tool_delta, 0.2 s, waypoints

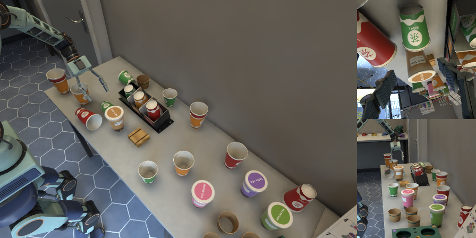R -367 756 762, 53 71 -46, 71 -7 70, 86. Base. Camera 915, 5 78 63, 100 -6 0

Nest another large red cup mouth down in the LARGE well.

R545420476500524489500 B500500500
